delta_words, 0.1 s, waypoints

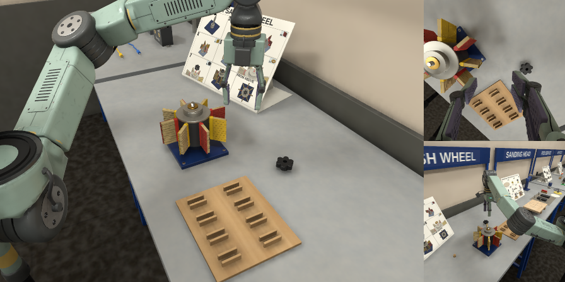R 64 358 648, -1 100 -1, 98 1 -19, 62. Base. Camera 1396, -1 60 80, 100 2 0

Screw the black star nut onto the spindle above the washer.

R right 51 down 14 near 18 cw 3 tipright 1 close 1 B499500500
